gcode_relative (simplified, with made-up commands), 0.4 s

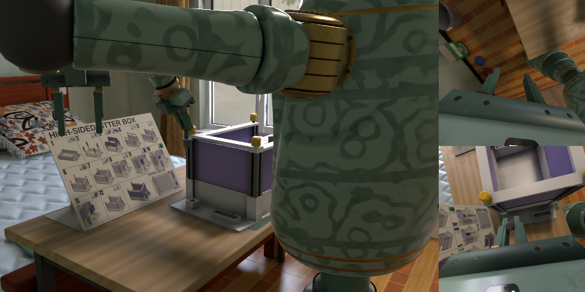R 498 -220 1051, -14 -49 -86, -97 26 1, 12. L 441 249 1131, 0 0 -100, -75 -66 0, 51. Base. Camera -84 774 1265, 42 -88 -23, -90 -43 0

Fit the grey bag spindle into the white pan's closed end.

T1 G91 G1 X-3.0 Y-13.9 Z-88.8 A0.0 B0.0 C0.0 S0.0
